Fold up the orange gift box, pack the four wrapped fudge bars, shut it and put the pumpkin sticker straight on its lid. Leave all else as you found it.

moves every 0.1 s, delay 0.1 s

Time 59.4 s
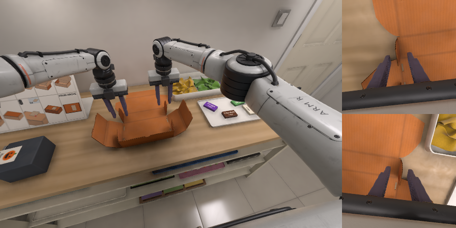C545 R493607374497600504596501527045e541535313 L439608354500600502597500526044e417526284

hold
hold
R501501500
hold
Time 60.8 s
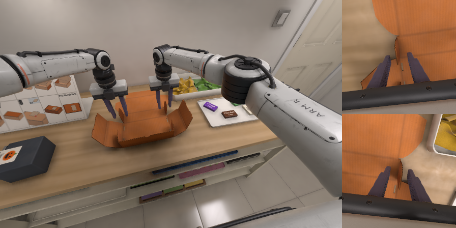C545 R493611374498600505596500527045e541537313 L440608354500600502597500526044e417526283

R501501500
R500501500500500500478
hold
hold
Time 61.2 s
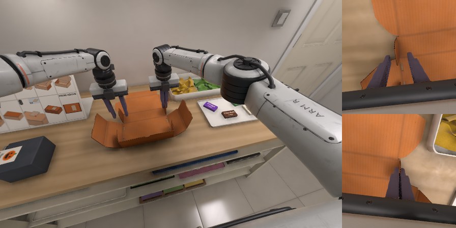C545 R493611374498600505596500526003e541537313 L440608354500600502597500526044e417526283

hold
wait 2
R501498499505500501500
R502497497510500503500
R503496496514500504500
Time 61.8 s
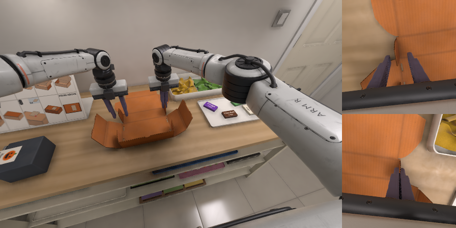C545 R493611373498600509596499526002e545536314 L440608354500600502597500526044e417526283

R502495495517500505500
R501495494519500505500e539485499
R502496491522500506500e534484497
R503497488525499506500
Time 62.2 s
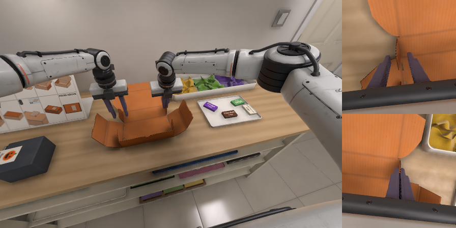C545 R494608372492594534597499526002e564530315 L440608354500600502597500526044e417526283

R503498486527499507500
R503499487528499507500
R502500489523499506500 L500500500500500500460
R500500494512500504500 L500500500500500500460
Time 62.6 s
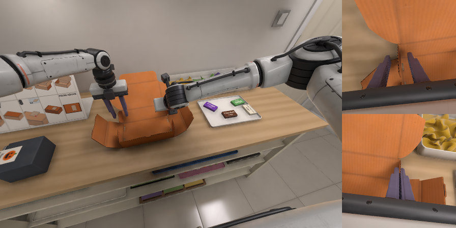C545 R495606366482571568597499526002e575528314 L440608354500600502597500526044e417526283

L500500501500500500460
L500500501500500500461
R500501501500500500500
hold
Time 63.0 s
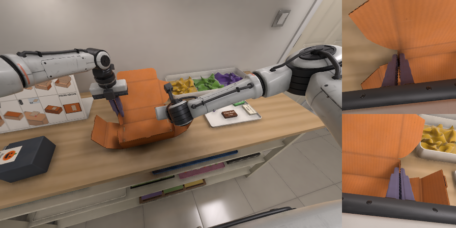C545 R495606365480563575597500526002e576531314 L440608354500600502597500526003e417526283

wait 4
R500501501500500500524
hold
hold
R500501501501501500500
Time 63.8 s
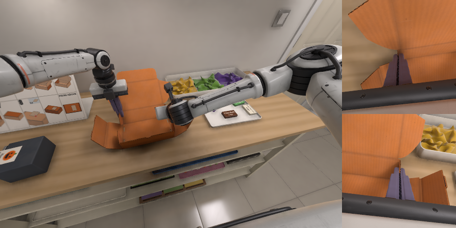C545 R495606365479563575596500527002e577531314 L440608354500600501597500526002e417526284

hold
hold
R502493491
R507479473e510485497
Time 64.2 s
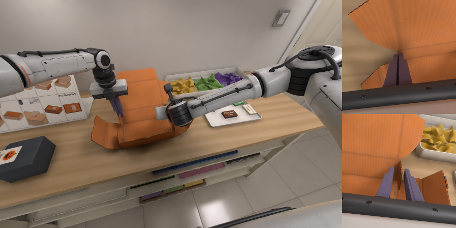C545 R495607365480563575597500526026e576532314 L440608354500600501597500526002e417526284

R513465467496500500500e518472492
R519456478487500498500
R527457489481500498524 L499500499504500502500
R536467495481499500500 L500499497510500503500
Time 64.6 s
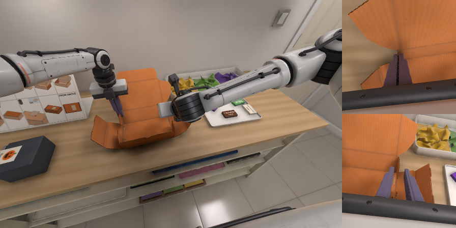C545 R501592354481569570597501526026e584520310 L440608354500600501597500526002e417526284

R544481498484499501500 L501499495516500505500
R548494502487499501500 L501499493521500506500
R549504504489499501500e539508475 L501501491523501506500
R543516503491500501500e531511479 L502503489524501506500e482486485
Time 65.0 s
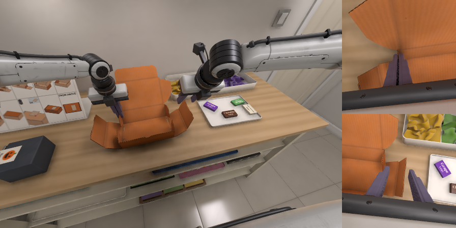C545 R519583353479584550596508527050e605517299 L440607352493597524596500527002e407516277

R534526502493500501500e522515485 L504505488524500507500e487498491
R522536501495500501500e513516491 L504507489521500506500e489512497
R513539501497500501500 L504507491517501505500e488525500
R506526500 L502508495509500502500e491525501
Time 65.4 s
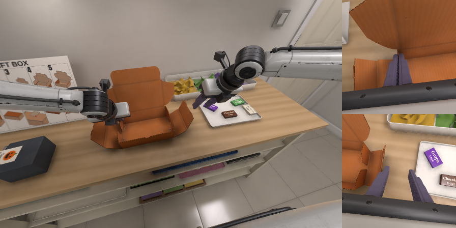C545 R535595354477588541596513526050e615523292 L441607348484579559597500526002e400514272

R502509500 L501509498501500500500e495517501
hold
R499501501
hold
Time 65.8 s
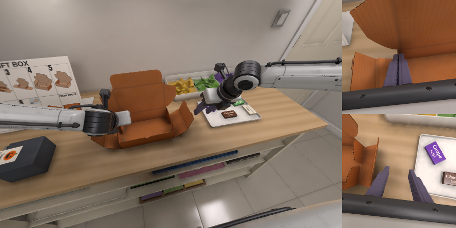C545 R536601354476589540596514526050e616526292 L442607347482572567597500526002e397521272

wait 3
R500500501
R500500502
hold
hold
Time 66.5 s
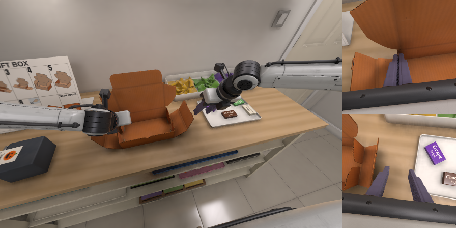C545 R536601354477589540596514526050e616526292 L442607347482572567597500526002e397521272

hold
R486504495500500505500
R472507490501501511500
R469504491502502513500
R470500492502502514500
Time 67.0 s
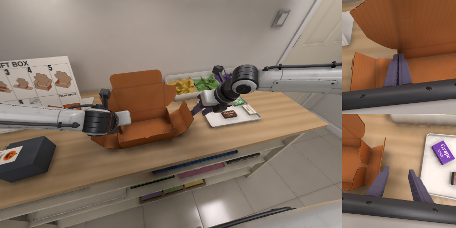C545 R530603352470586541594521526050e616528293 L442607347482572567597500526002e397521272

R471498493503502514500
R468500492503501514500
R472501493502501512500
R475500493502501510500
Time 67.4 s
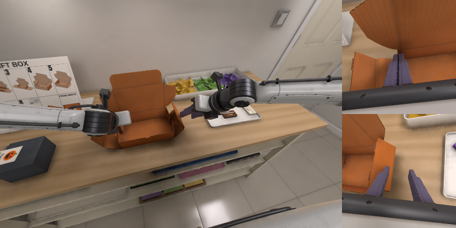C545 R517602348455577546589539523050e616532293 L442607347482572567597500526002e397521272

R475501493502501506500e490505510
R474502492501500501500
R475504493501500496505
R477506494502499491500
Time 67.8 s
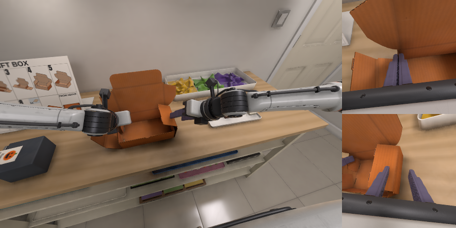C545 R506601345448570549585547523050e612535297 L442607347482572567597499526002e397521272

R480507495503499486500
R484508496504500482494
R492510499504500480500e453486522
R499512501505499479480e456486517
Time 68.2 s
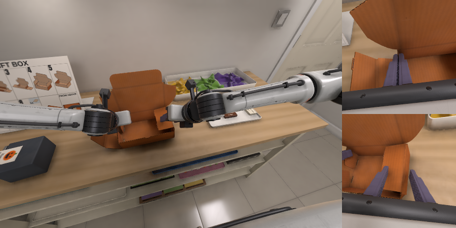C545 R498603343462576553592529525055e596533308 L442607347482572567597500526002e397521272

R504513502505500479500
R503514501504500480490
R506514502504500482490
R509516502503499484490
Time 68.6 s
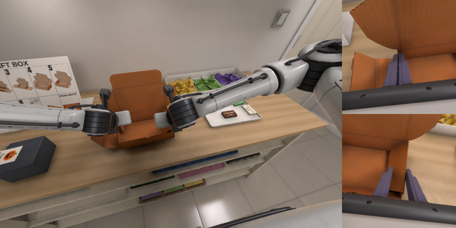C545 R498606343486579560597498526034e577528314 L442607347482572567597500526002e397521272

R511517503500500490490
R513517503498501496490
R511518503497500500500
R510518503495501502500e511505498
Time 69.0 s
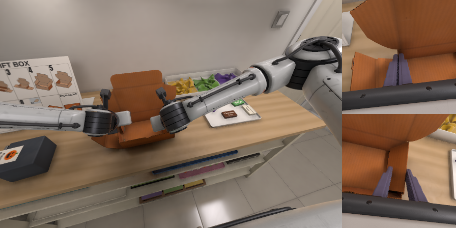C545 R499606344491577563596489527035e573528315 L442607347483572568597499525002e397522272

R509517503495501502500
R509516503496501500500
R509516503497501498490
R509515503
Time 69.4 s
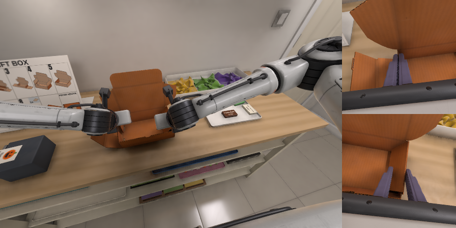C545 R499606344484578560596499527032e579528314 L442606347483572568597499525002e397521272

hold
hold
hold
hold
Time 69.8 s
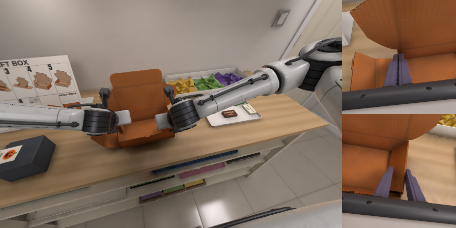C545 R499606344483578560596499528031e579528314 L442606347483572568597499526002e397521272

hold
hold
R509513503498501496490
hold
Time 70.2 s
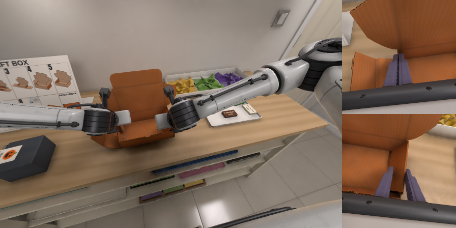C545 R499607344483578560596499527030e579528314 L442606347483572568597499526002e397521272

hold
hold
hold
hold
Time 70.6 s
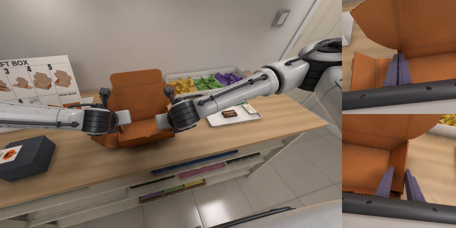C545 R499607344483578560596499527029e579528314 L442606347483572568597499526002e397521272

hold
hold
hold
hold
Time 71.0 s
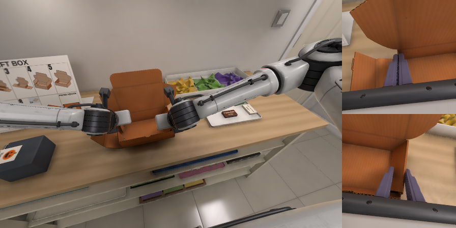C545 R499607344484578560596499527029e579528314 L442606347483572567597499526002e397521272

R508511502498501496490
hold
hold
hold
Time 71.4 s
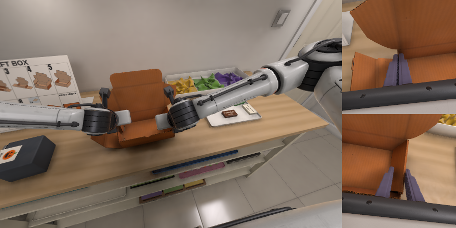C545 R499607344484579560596499527028e579528314 L442606347483572567597499526002e397521272

R507510502
hold
R507510502499501497500
hold
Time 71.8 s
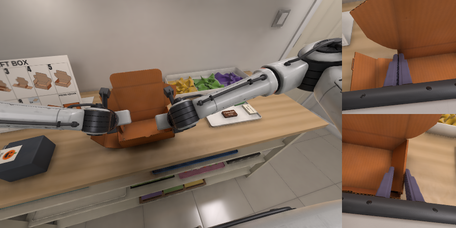C545 R499607344484579560596499527027e579528314 L442606347483572567597499526002e397521272

hold
R506509502498501497490
hold
R506509502
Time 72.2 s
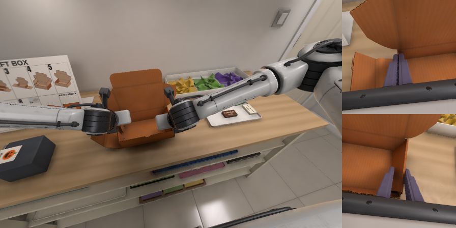C545 R499608344484579560596499527026e579529314 L442606347483572567597499526002e397521272

hold
hold
hold
hold
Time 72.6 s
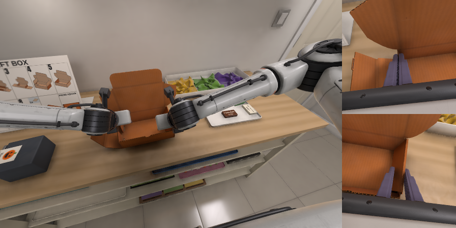C545 R500608344484579559596499527024e579529314 L442606347483572567597499526002e397521272

R506508502499501497490
hold
R505507502
hold
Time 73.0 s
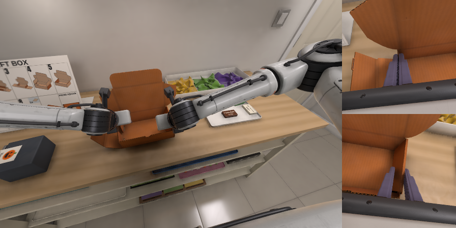C545 R500608344485579559596499527023e579529314 L442606347483572567597499526002e397521272

hold
hold
hold
R504507501500500498490
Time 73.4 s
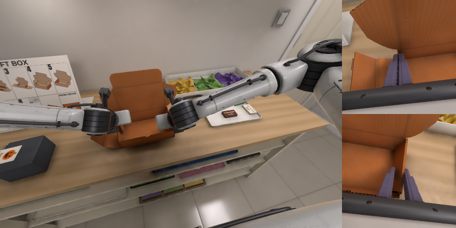C545 R500608344485579559596498527022e579529314 L442606347483572567597499526002e397521272

hold
hold
hold
R504506501
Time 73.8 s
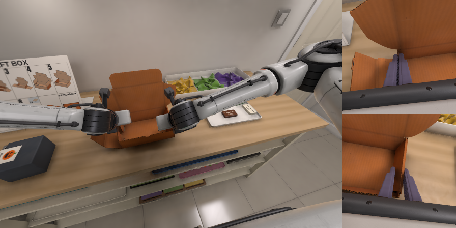C545 R500608344484579560596498527021e579529313 L442606347482572567597499526002e397521272

hold
hold
R503506501499501498490
hold
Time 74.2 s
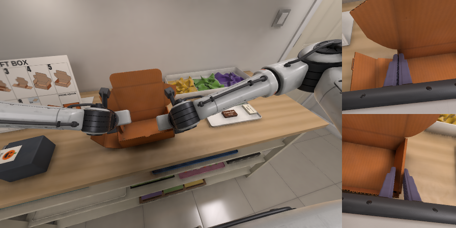C545 R500608344485579560596498527019e579529313 L442606347483572567597499526002e397521272

hold
hold
hold
R502504501499501498492
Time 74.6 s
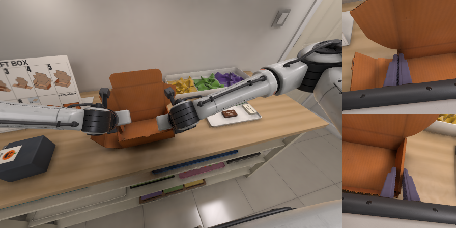C545 R500609344485579559596498527016e579529313 L442606347482572567597500526002e397521272

R501504501499500498493
R501503501500500498493
R500503501500500499494
R500503501500501499494
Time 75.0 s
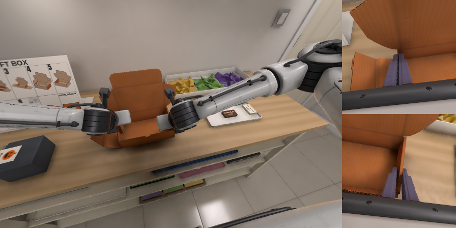C545 R501609344486579559596497527013e579529313 L442606347482572567597500526002e397521272

hold
R500503500
hold
hold
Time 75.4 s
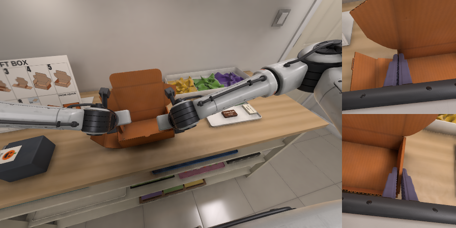C545 R501609344486579559596498526011e579529313 L442606347482572567597500526002e397521272

hold
hold
hold
L500509499498500500524
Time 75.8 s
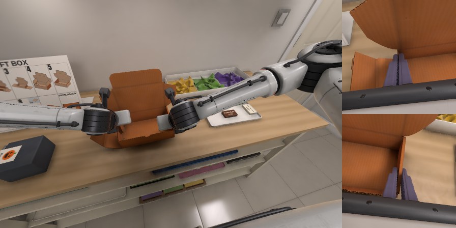C545 R501609344486579559596498526010e579529313 L442606347482572567597500526002e397521271

hold
hold
hold
hold
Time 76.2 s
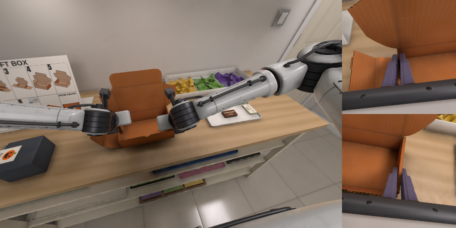C545 R501609343486579559596498526010e579529313 L442608346483573566597500526018e397521272

R501502501500500498496
L501496496
L505482480
R501502501500500499500 L508470470498500499492e492478488
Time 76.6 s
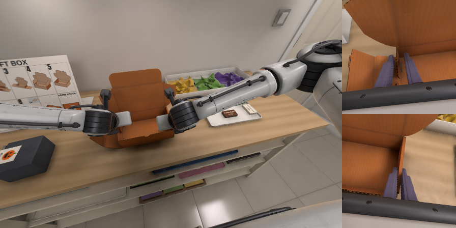C545 R501609343486579559596497526009e579529313 L442608345483573566597500526026e397521271

L510471480494501496500e495475488
L519478497488502493500
L540483512482503489492
L559485520479504487500
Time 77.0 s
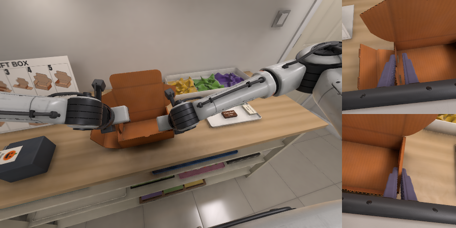C545 R501610344486579559596497527009e579530313 L448597337488580559597496524018e395513267

L566490523479504487495
L564496523480504488500
L557502523484502492497e555518529
L549507523488500496500e560519524
